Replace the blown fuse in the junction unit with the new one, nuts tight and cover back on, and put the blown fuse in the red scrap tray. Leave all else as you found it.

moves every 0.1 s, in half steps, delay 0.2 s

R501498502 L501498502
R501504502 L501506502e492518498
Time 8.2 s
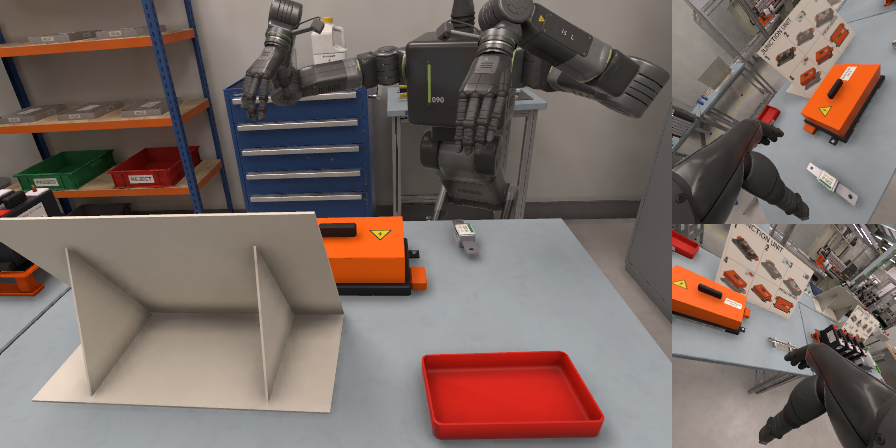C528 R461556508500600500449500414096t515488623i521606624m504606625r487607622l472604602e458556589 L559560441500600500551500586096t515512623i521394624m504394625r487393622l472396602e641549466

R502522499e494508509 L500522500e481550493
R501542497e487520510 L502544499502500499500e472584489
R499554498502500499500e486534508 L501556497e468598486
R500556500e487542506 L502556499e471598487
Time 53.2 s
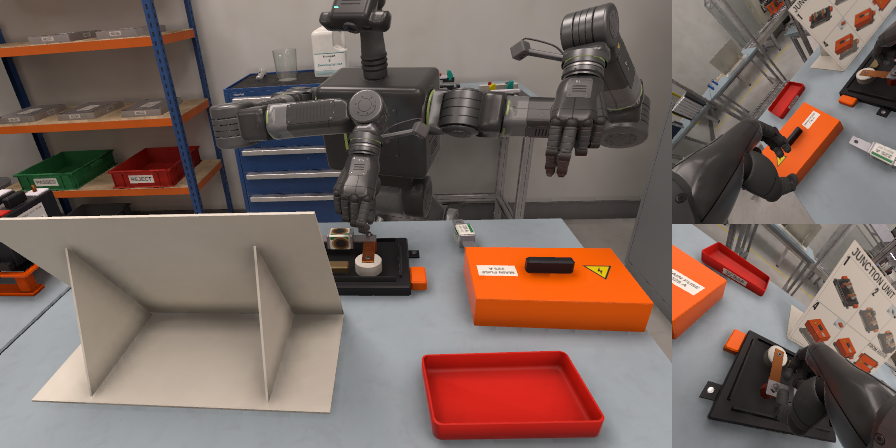C528 R509599431500600500469500405005t518532606i518562608m507543574r490540566l478539560e442557482 L590569422500600500544500590032t515476624i523430625m507430625r490460566l478461560e649569480

R500528503
R498522504
R490512510
R486504515
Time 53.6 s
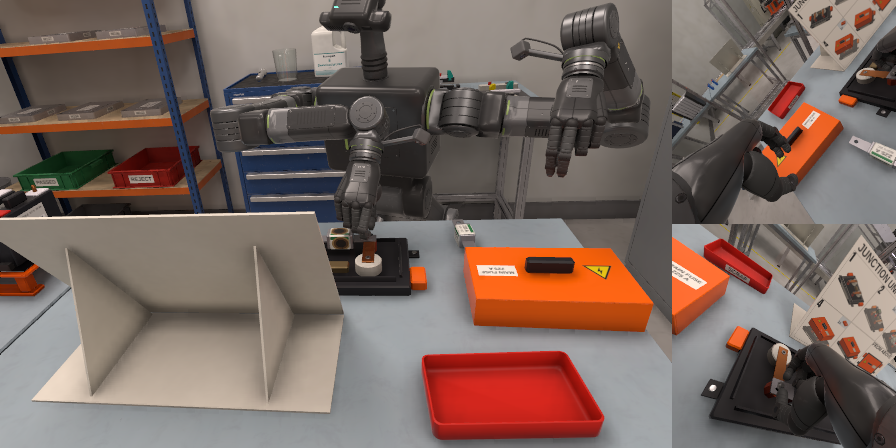C528 R510603431500600500470500405005t518532606i518562608m507543574r490540566l478539560e442559482 L590569422500600500544500590032t515476624i523430625m507430625r490460566l478461560e649569480

R507498512
R534498502
R533498483i500499499e534480489
R510500473e515482496
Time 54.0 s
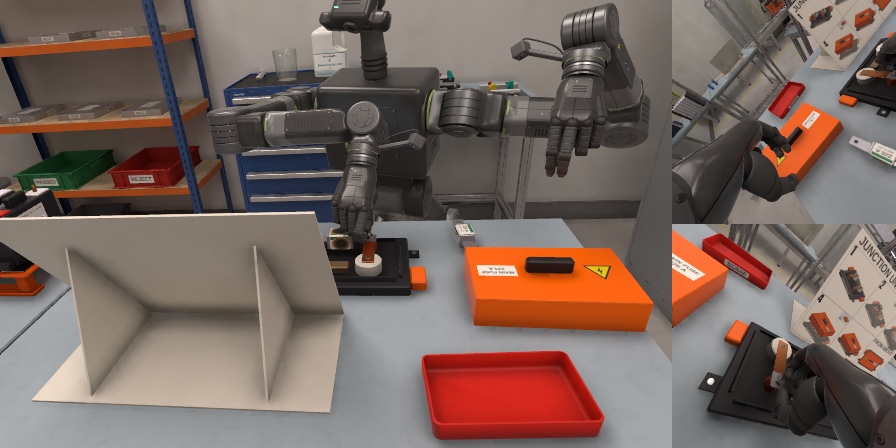C528 R508604433500600500469500405006t518532606i518562608m507543574r490540566l478539560e441560483 L590569422500600500544500590032t515476624i523430625m507430625r490460566l478461560e649569480

R473498483i500498499e483486507
R455498506
R463496527
R485498536
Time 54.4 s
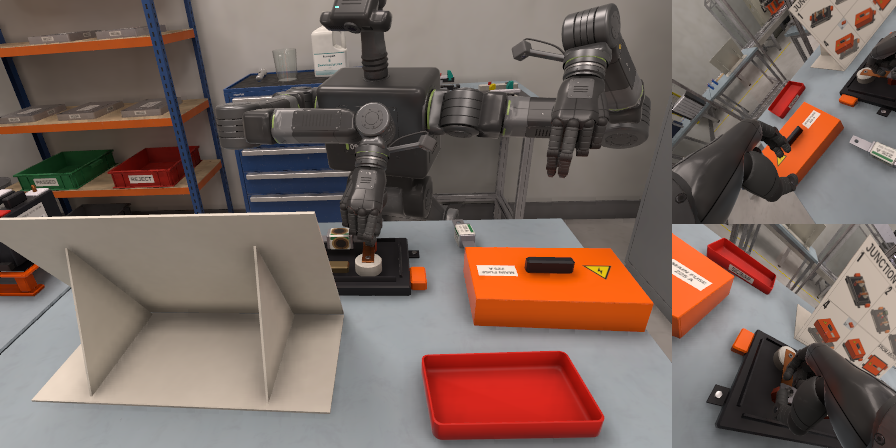C528 R511605429500600500470500405006t518532606i518562608m507543574r490540566l478539560e444557482 L590569422500600500544500590032t515476624i523430625m507430625r490460566l478461560e649569480

R524498522t497502499
R544498500t499501500
R537498475
R516502468t501500500
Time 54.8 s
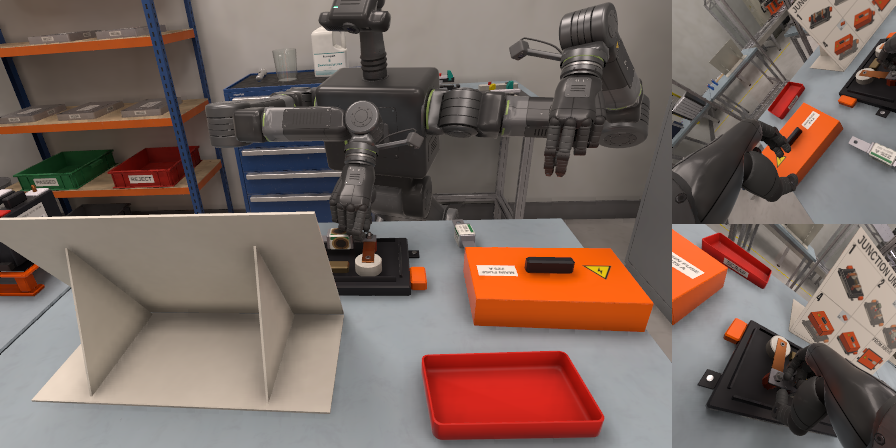C528 R508604434499600500469500405006t517532606i518562608m507543574r490540566l478539560e440556483 L589568422500600500544500590032t515476624i523430625m507430625r490460566l478461560e648569480

R476500481
R455498506
R464496529499500498500
R483498537t496501500
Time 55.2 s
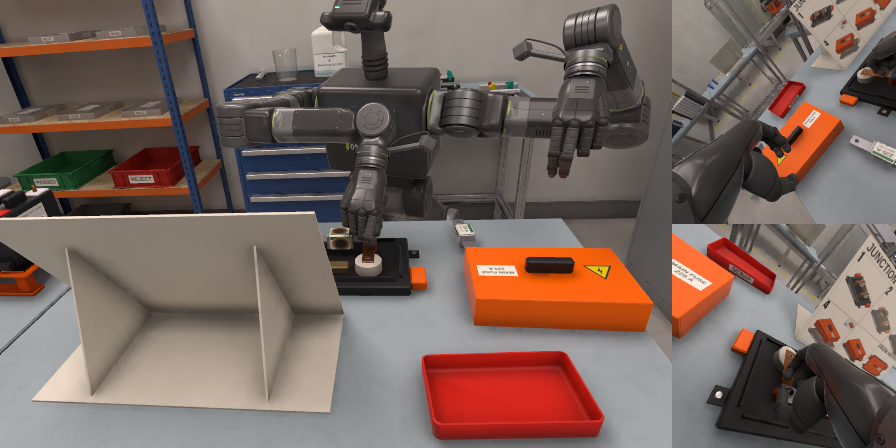C528 R511605428500600500470500405005t518532606i518562607m507543574r490540566l478539560e444557482 L591569422500600500544500590032t515476624i523430625m507430625r490460566l478461560e649569480

R519498523t495502499
R542498499t498501500
R537498475t499500500
R515498469
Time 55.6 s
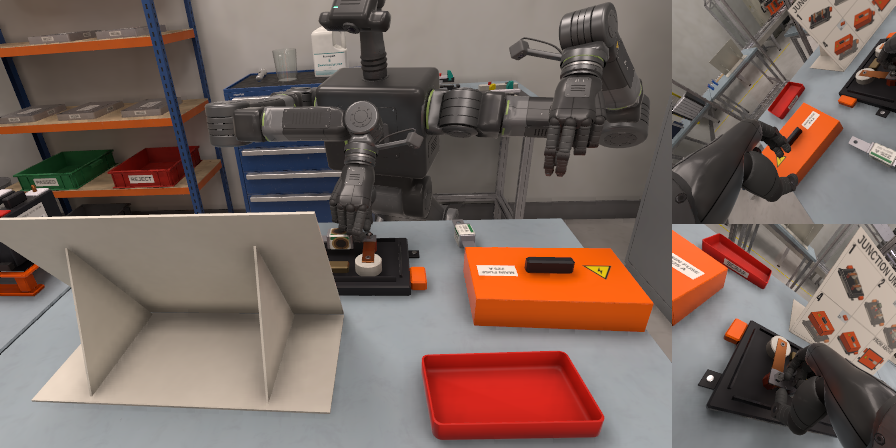C528 R508604434500600500469500405005t518532606i518562608m507543574r490540566l478539560e440556483 L589568422500600500544500590032t515476624i523430625m507430625r490460566l478461560e648569480

R475498483
R452498506
R463498527
R486498535
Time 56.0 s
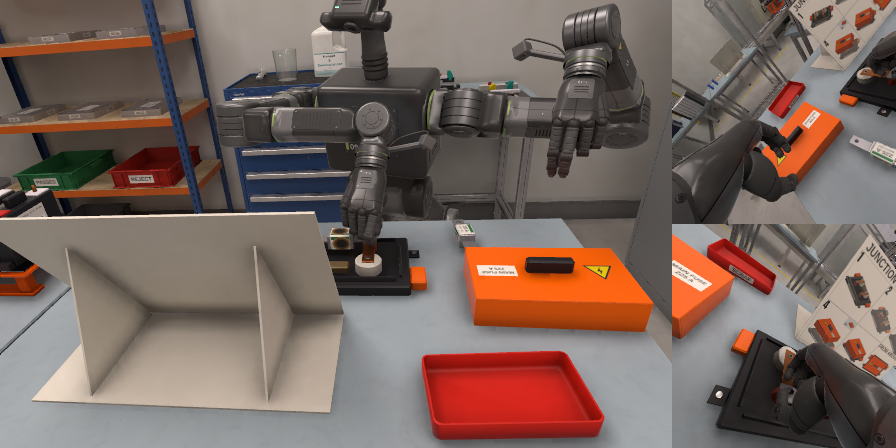C528 R511604429500600500470500405005t518532607i518562607m507543574r490540566l478539560e444556482 L590569422500600500544500590032t515476624i523430625m507430625r490460566l478461560e649569480

R525498521
R544498500
R534498475i500499500e538508484
R510498470
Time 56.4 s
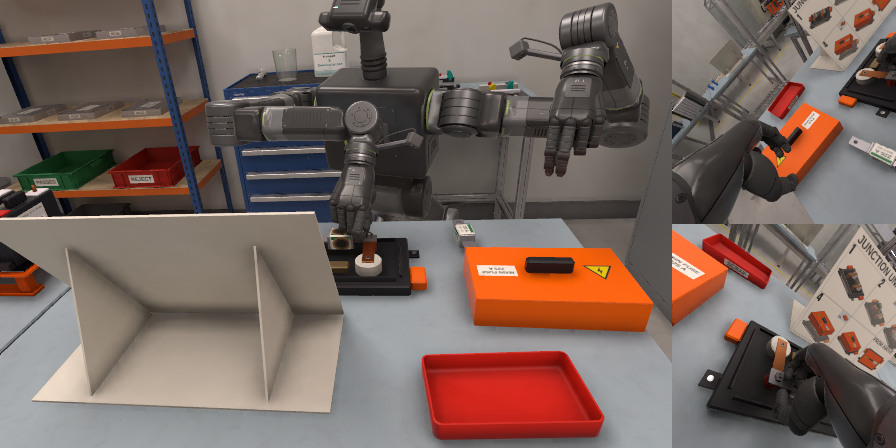C528 R508604434500600500469500405006t517532607i518562608m507543574r490540566l478539560e440556483 L589568422500600500544500590032t515476624i523430625m507430625r490460566l478461560e648569480

R473498483
R452496503
R458498511
hold
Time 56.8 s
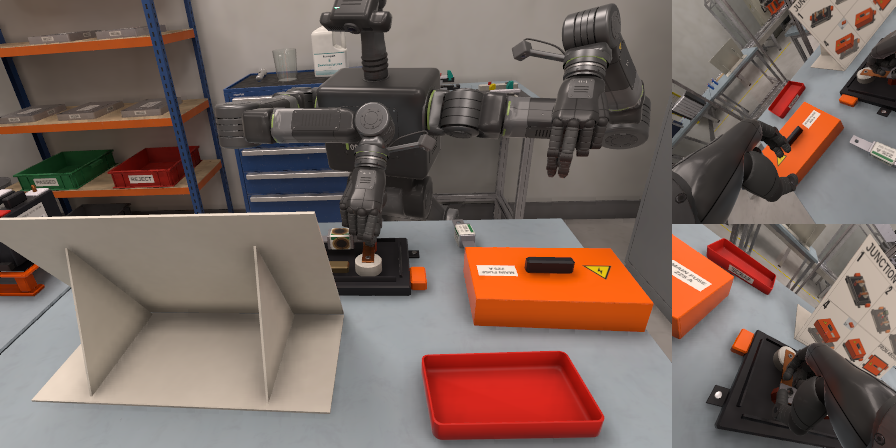C528 R511604429500600500470500405006t518532607i518562608m507543574r490540566l478539560e444557482 L590569422500600500544500590032t515476624i523430625m507430625r490460566l478461560e648569480

Rt498503498
Rt500501499
hold
Rt501500500
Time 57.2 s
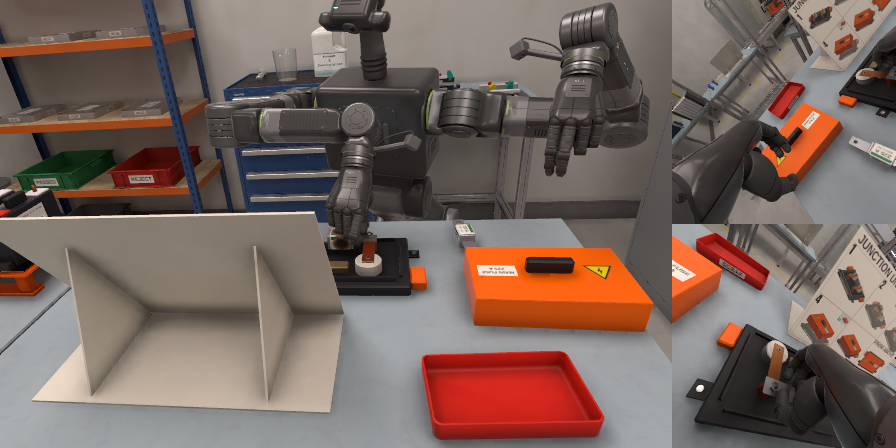C528 R506604430500600500470500405005t517532606i518562608m507543574r490540566l478539560e439557484 L589569422500600500544500590032t515476624i523430625m507430625r490460566l478461560e648569480

hold
R500498503t501500501
hold
hold
R505498521t501500500
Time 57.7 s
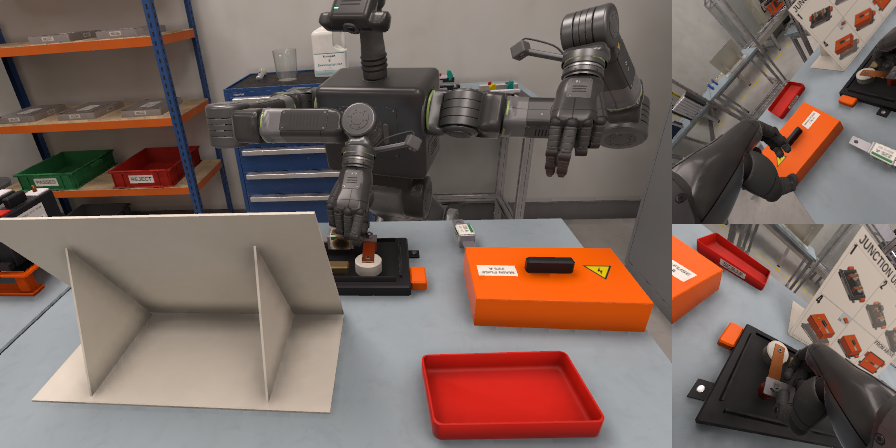C528 R506604430500600500470500405005t517532606i518562608m507543574r490540566l478539560e439557484 L590569422500600500544500590032t515476624i523430625m507430625r490460566l478461560e648569480

R515498534
R531496525
R543496501
R533498478
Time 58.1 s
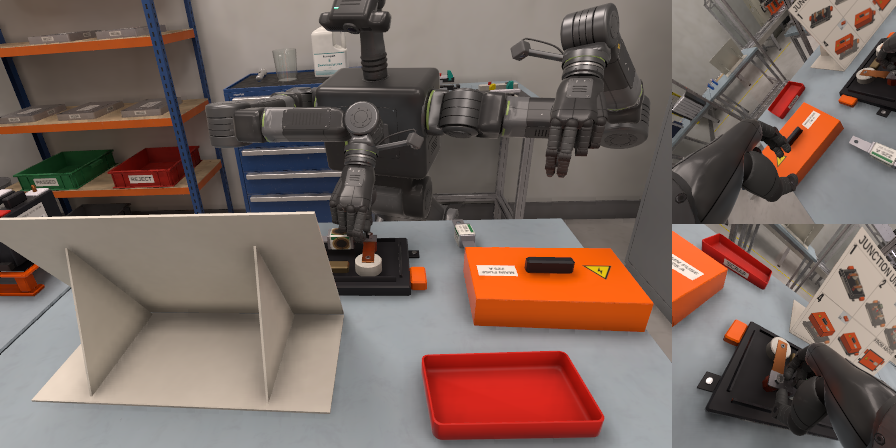C528 R508604433500600500470500405006t518532607i518563608m507543574r490540566l478539560e439557483 L590569422500600500544500590032t515476624i523430625m507430625r490460566l478461560e648569480

R510498470i501495498
R471498481
R454498504
R464498529
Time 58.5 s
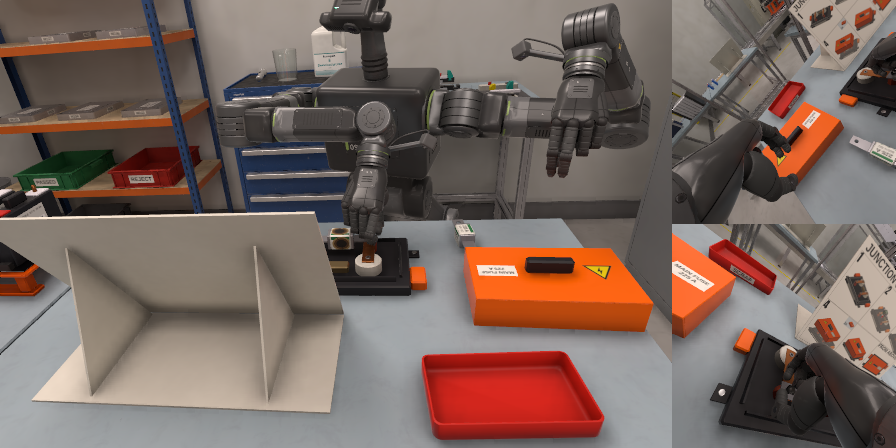C528 R512604429500600500470500405006t518532607i518562608m507543574r490540566l478539560e445556481 L590569422500600500544500590032t515476624i523430625m507430625r490460566l478461560e649569480

R487498537t496502498
R524498522t498502499
R544498500
R535498477i500499500
